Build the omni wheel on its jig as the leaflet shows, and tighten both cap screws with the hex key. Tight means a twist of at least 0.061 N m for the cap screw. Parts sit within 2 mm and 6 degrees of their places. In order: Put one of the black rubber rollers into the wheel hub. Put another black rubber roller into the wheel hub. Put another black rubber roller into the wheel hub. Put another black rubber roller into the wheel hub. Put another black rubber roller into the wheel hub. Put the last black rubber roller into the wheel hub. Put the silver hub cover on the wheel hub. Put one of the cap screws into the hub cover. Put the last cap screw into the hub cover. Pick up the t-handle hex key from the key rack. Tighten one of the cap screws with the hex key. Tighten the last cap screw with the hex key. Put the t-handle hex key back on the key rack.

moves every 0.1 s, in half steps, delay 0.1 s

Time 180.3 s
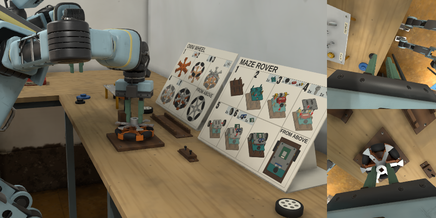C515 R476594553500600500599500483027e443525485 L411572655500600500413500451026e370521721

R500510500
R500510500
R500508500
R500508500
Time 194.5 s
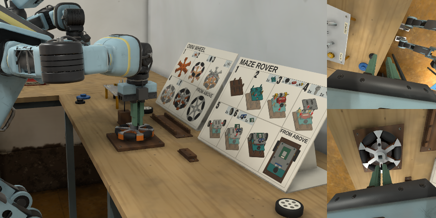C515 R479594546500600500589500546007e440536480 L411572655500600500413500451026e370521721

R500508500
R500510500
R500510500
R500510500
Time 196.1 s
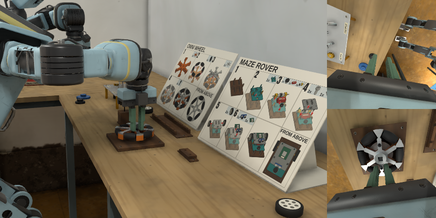C515 R479598546500600500589500546016e440537480 L411572655500600500413500451026e370521721

R500484500
R498464502500498500503
R497440506
R495426520500498500504e507456511
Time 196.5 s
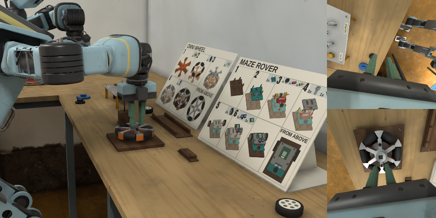C515 R479590546500600500588500547019e440535480 L411572655500600500413500451026e370521721

R491422539500496500500
R483436564500496500503
R478456586500496500500
R475478599500494500504
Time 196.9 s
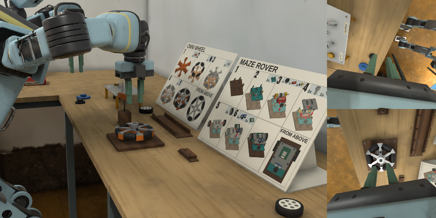C515 R475576559501600500587500550026e444516489 L411572655500600500413500451026e370521721

R472492605
R471498607502496500506
R473498607502494500500
R474498603502494500504
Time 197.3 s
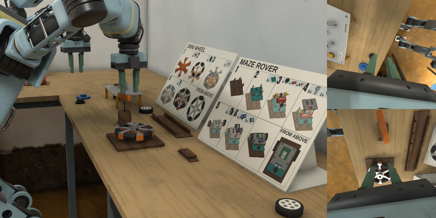C515 R469575582501600499585500553036e450500510 L411572655500600500413500451026e370521721

R475498596502496500500
R480506574502496500500e525500566
R487518549e529524538
R495524524e526530518
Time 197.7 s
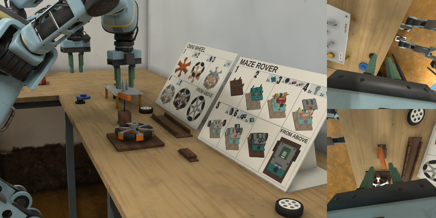C515 R465576598500600499583500555040e456498525 L411572655500600500413500451026e370521721

R499520510e518524504
R500514502e510518499
hold
hold
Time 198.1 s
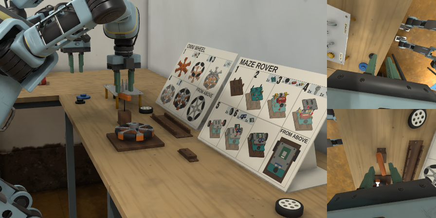C515 R465580599500600500583500555040e458502526 L411572655500600500413500451026e370521721

R500500500
hold
R500510500500498500500
R500526502500496500500
R500540502
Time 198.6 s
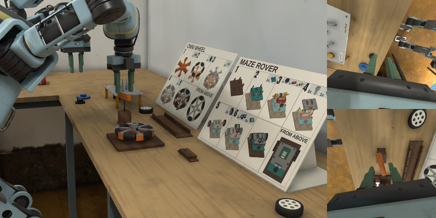C515 R464581599500600500583500556040e459503526 L411572655500600500413500451026e370521721

R502542502500498500500
R500538500
R500532500e512522504
R500524500e512526500
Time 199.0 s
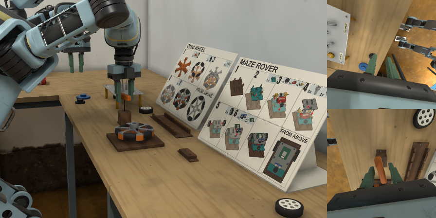C515 R464590599500600500582500557040e461506528 L411572655500600500413500451026e370521721

R500516500e510522497
R500508500500500500460e506512497 L500500500
hold
hold
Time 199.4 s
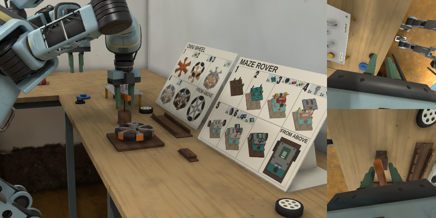C515 R464593599500600500582500557026e463509528 L411572655500600500413500451026e370521721

hold
hold
hold
R500494500500492500500
